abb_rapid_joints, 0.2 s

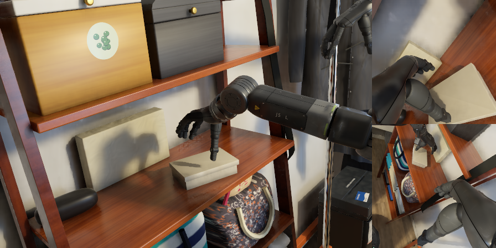R joints 12 142 56 107 -44 88 -126, 258 -159 274, 0 0 -100, 100 0 0, 96, tips 15 -12 123, 21 106 124, 4 106 125, -13 107 122, -28 104 102. L joints 112 2 -94 37 114 -51 -29, 697 -53 86, 31 -9 -95, -50 83 -24, 96, tips 15 13 122, 21 -99 126, 4 -107 124, -13 -108 121, -28 -102 103. Torso joints 257. Camera 698 806 466, 3 -94 -34, -99 0 -11
T_ROB_R: MoveAbsJ [12.2,142.2,56.3,107.2,-44.5,87.9,-125.8], vmax, fine, tool0;
T_ROB_R: g_MoveTo 96.0;
T_ROB_R: Set_thumb [14.9,-11.9,123.1];
T_ROB_R: Set_index [21.1,105.6,124.2];
T_ROB_R: Set_middle [3.9,106.2,125.3];
T_ROB_R: Set_ring [-12.6,106.7,121.6];
T_ROB_R: Set_little [-28.1,104.3,102.2];
T_ROB_L: MoveAbsJ [111.6,2.1,-93.9,36.7,114.1,-50.7,-29.0], vmax, fine, tool0;
T_ROB_L: g_MoveTo 96.0;
T_ROB_L: Set_thumb [15.3,13.5,122.2];
T_ROB_L: Set_index [21.3,-99.4,125.8];
T_ROB_L: Set_middle [3.6,-106.8,124.1];
T_ROB_L: Set_ring [-12.6,-107.6,120.7];
T_ROB_L: Set_little [-27.8,-101.6,103.5];
Set_torso [256.5];

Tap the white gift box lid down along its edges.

T_ROB_L: MoveAbsJ [111.5,2.2,-94.9,38.8,112.2,-44.9,-21.4], vmax, fine, tool0;
T_ROB_L: g_MoveTo 84.1;
T_ROB_L: Set_thumb [15.3,4.4,124.7];
T_ROB_L: Set_index [21.3,-88.3,125.4];
T_ROB_L: Set_middle [3.6,-96.3,125.6];
T_ROB_L: Set_ring [-12.6,-96.5,121.6];
T_ROB_L: Set_little [-27.3,-98.0,105.4];
